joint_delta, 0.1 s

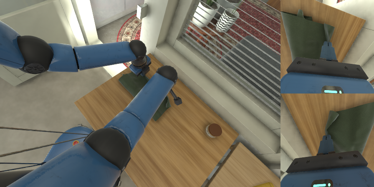R joints -16 28 52 -4 -63 -76, 633 -75 55, 29 2 -96, -96 -5 -29, 2. L joints -17 26 55 -7 -65 -67, 622 77 56, 29 3 -96, 95 7 29, 2. Torso joints 785. Base. Camera 293 -200 679, 35 27 -90, 76 -65 9

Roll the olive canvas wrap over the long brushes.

R501506456499543503498 L499504456495544509498
